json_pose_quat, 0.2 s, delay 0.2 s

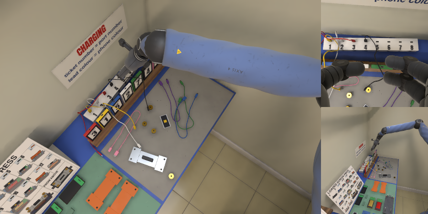R 461 -1100 1114, 31 -33 -89, -73 -68 0, 31, tips 0 -28 159, 15 26 160, -15 26 160. Base. Camera 427 -610 1880, -8 -35 -94, -98 19 1
{"arm": {"position": [0.461, -1.100, 1.114], "rotation": [0.093, 0.892, -0.386, 0.217], "gripper": 0.031, "thumb": [0.000, -0.028, 0.159], "index": [0.015, 0.026, 0.160], "middle": [-0.015, 0.026, 0.160]}, "base": [0.000, 0.000, 0.000]}

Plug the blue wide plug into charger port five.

{"arm": {"position": [0.442, -1.093, 1.109], "rotation": [0.091, 0.907, -0.361, 0.196], "gripper": 0.023, "thumb": [0.000, -0.024, 0.159], "index": [0.015, 0.021, 0.160], "middle": [-0.015, 0.021, 0.160]}, "base": [0.000, 0.000, -0.001]}
